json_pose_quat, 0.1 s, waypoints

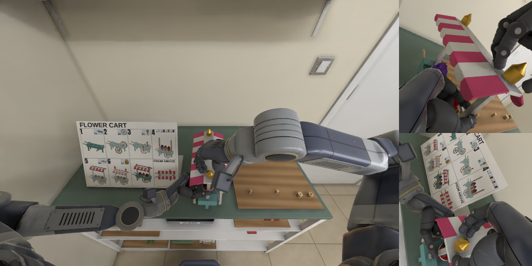R 343 -30 255, 0 -1 -100, 69 73 0, 35, tips 15 22 125, 24 71 125, 6 72 125, -10 40 66, -21 39 59. L 346 -27 155, -8 -96 -26, -100 8 0, 0, tips 15 -34 124, 16 -54 126, 7 -45 63, -10 -43 56, -22 -42 51. Base. Head 0 41. Camera 117 0 610, 75 0 -66, 0 -100 0
{"right": {"position": [0.343, -0.030, 0.255], "rotation": [0.001, 0.369, 0.929, -0.003], "gripper": 0.035, "thumb": [0.015, 0.022, 0.125], "index": [0.024, 0.071, 0.125], "middle": [0.006, 0.072, 0.125], "ring": [-0.010, 0.040, 0.066], "little": [-0.021, 0.039, 0.059]}, "left": {"position": [0.346, -0.027, 0.155], "rotation": [0.447, 0.538, -0.583, 0.413], "gripper": 0.000, "thumb": [0.015, -0.034, 0.124], "index": [0.016, -0.054, 0.126], "middle": [0.007, -0.045, 0.063], "ring": [-0.010, -0.043, 0.056], "little": [-0.022, -0.042, 0.051]}, "base": [0.000, 0.000, 0.000], "head": [0.000, 0.721]}

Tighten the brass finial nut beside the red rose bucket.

{"right": {"position": [0.344, -0.030, 0.255], "rotation": [0.001, 0.236, 0.972, -0.003]}, "left": {"rotation": [0.446, 0.538, -0.583, 0.414], "thumb": [0.015, -0.051, 0.118], "index": [0.019, -0.038, 0.119], "middle": [0.007, -0.045, 0.062], "ring": [-0.010, -0.044, 0.055], "little": [-0.021, -0.041, 0.052]}, "base": [0.000, 0.001, 0.000], "head": [0.003, 0.725]}
